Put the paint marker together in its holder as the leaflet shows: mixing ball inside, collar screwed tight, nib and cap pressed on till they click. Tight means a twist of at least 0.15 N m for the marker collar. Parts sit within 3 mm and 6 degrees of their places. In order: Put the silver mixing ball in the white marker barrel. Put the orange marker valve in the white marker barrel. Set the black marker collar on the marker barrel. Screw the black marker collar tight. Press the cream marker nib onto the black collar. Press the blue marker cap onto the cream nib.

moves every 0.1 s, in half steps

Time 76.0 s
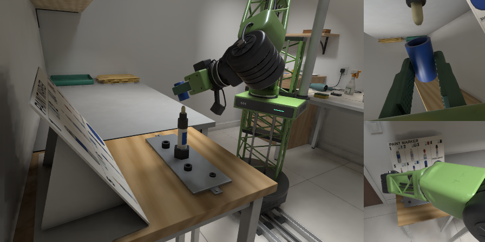C519 R497530405434535566432508427029e574437451

R506518499503508545500
R500528500
R498526501
R500528500
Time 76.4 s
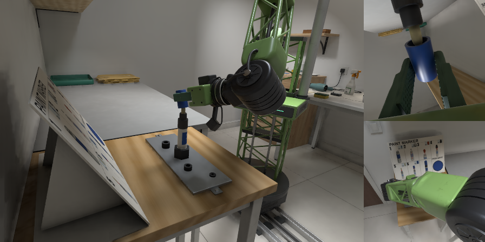C519 R497535405431525568430500429029e574445445

R500518500
hold
hold
hold
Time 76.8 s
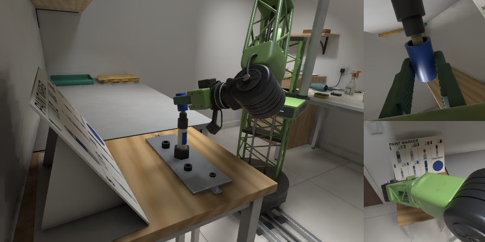C519 R497536405431525568430500429029e573446444

R500508500
R499514498
R500512496
R504506495501500502500
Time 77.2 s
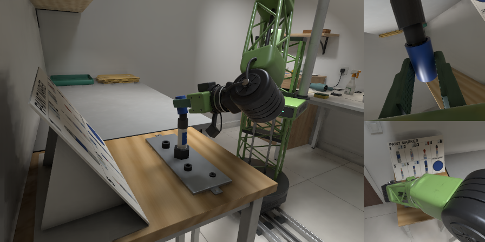C519 R497539404431525568430500429029e573447443

R506502494508500509500
R506500494517500518500
R504500495523500523500
R502496496524500525500
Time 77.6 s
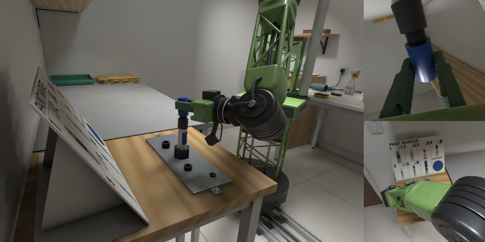C519 R498538403429506570430500429029e574454439

R501498497516500516500
hold
R501498502501500502500
R500502500
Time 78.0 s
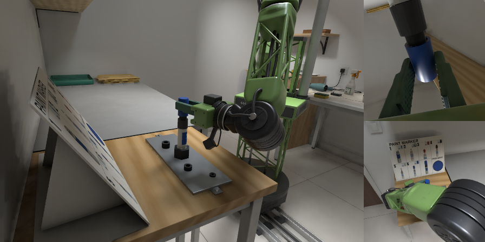C519 R499538403429499570430500429029e573458436

hold
R500508500
R500516500
R500518500
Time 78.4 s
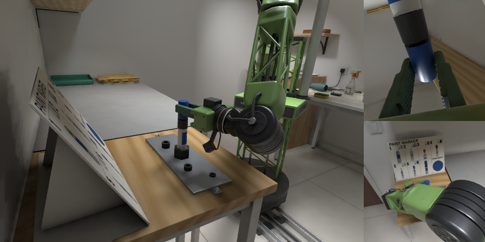C519 R499540403429499570430500429029e573459436

R500516500
R500512500
hold
R497504499
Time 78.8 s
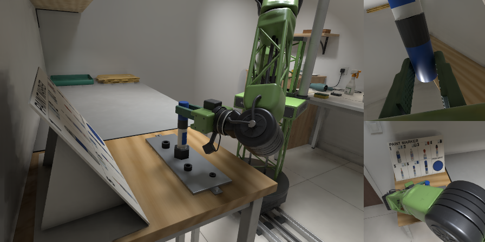C519 R499541403429498570430500429029e573460435

R497498499
R500492500
R500486500
R500490500
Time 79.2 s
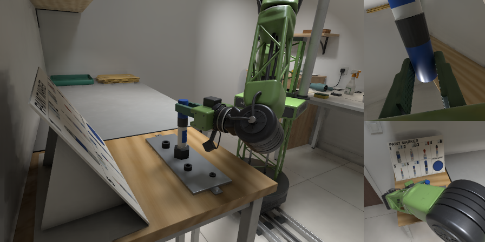C519 R498539403429499570430500429029e573459436

hold
hold
R500506500
R500512500
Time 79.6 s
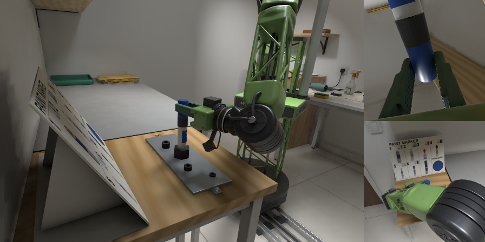C519 R498540403429499570430500429029e573459436

R500512500
R500506500500500500515
R500502500500500500511
hold
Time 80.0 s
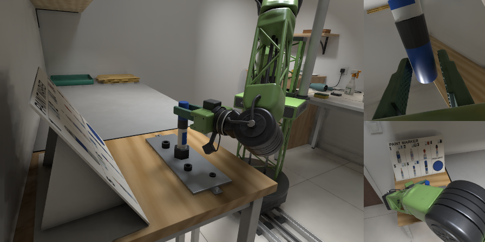C519 R498541403429499570430500429040e573460435

hold
hold
hold
R500474500500500500530
R500444500
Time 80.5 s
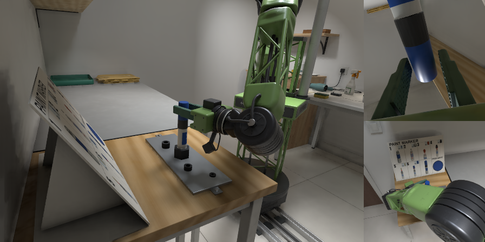C519 R498539403429499570430500429041e573459436

R505422497496500500500
R511420487494500501500
R518428483498500501500
R519446484504500500500
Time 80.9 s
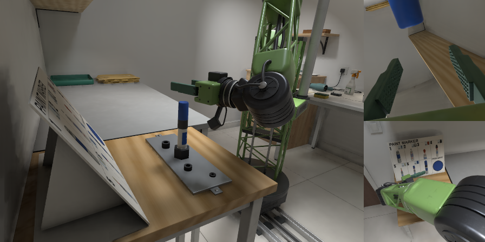C519 R501522401429501570430498429070e577449441

R511470491
R503490498503500501500
hold
hold
